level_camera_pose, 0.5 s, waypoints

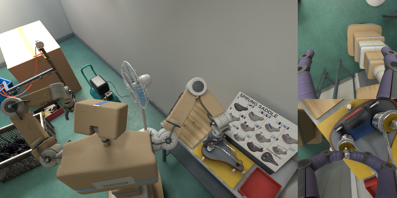R 324 1067 484, 0 100 0, 99 0 10, 9, tips 0 -14 129, 0 12 130. L -519 939 643, 0 100 0, 99 0 13, 126, tips 0 75 146, 0 -74 147. Base. Camera 1203, -5 77 63, 100 7 0
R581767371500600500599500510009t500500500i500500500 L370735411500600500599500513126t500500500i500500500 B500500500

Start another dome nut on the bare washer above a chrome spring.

R581767371500600500599500510000t500505498i500492496
